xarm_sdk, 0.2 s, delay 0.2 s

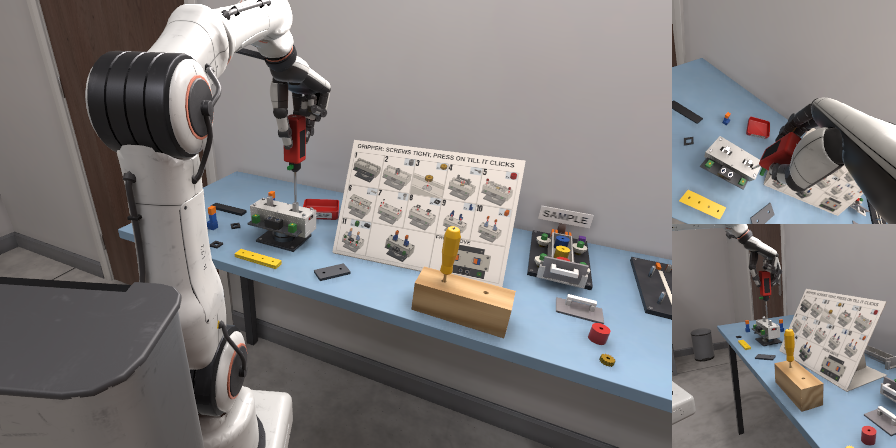R 608 -53 1119, 0 -1 -100, 94 -35 1, 35, tips 22 37 176, 33 93 178, 9 93 178, -14 60 79, -31 59 72. Base. Camera -354 -218 1391, 89 6 -46, 8 -100 2
arm.set_servo_cartesian([607.5, -53.0, 1119.4, 179.6, 0.3, 69.3])
arm.set_gripper_position(221)
arm.move_thumb(21.8, 36.6, 176.3)
arm.move_index(33.3, 93.4, 177.6)
arm.move_middle(8.8, 93.5, 178.0)
arm.move_ring(-14.2, 60.3, 79.5)
arm.move_little(-31.0, 59.4, 72.2)
base.move(0.0, 0.0, 0.0)

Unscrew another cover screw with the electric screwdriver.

arm.set_servo_cartesian([645.5, 29.1, 1119.0, 179.7, 0.3, 69.4])
arm.set_gripper_position(127)
arm.move_thumb(24.7, 72.9, 164.2)
arm.move_index(30.9, 75.3, 171.8)
arm.move_middle(8.0, 75.2, 170.7)
arm.move_ring(-14.4, 60.6, 79.1)
arm.move_little(-30.1, 59.1, 73.0)
base.move(0.0, 0.1, 0.0)
